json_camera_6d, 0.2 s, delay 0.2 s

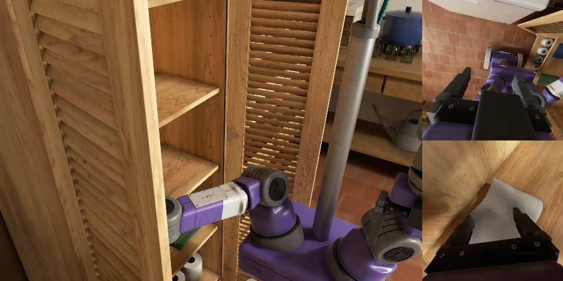R -419 172 1203, -14 29 95, 98 -9 17, 87. L 319 175 573, 0 86 51, -83 -29 48, 94. Camera 1610, 0 -86 -51
{"right": {"position": [-0.419, 0.172, 1.203], "rotation": [-0.135, -0.953, 0.272, 0.981, -0.090, 0.172], "gripper": 0.087}, "left": {"position": [0.319, 0.175, 0.573], "rotation": [-0.560, 0.426, -0.710, -0.828, -0.287, 0.481], "gripper": 0.094}}

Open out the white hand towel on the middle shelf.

{"right": {"position": [-0.415, 0.175, 1.181], "rotation": [-0.301, -0.941, 0.155, 0.888, -0.218, 0.404], "gripper": 0.077}, "left": {"position": [0.319, 0.175, 0.573], "rotation": [-0.560, 0.426, -0.710, -0.828, -0.287, 0.481], "gripper": 0.094}}
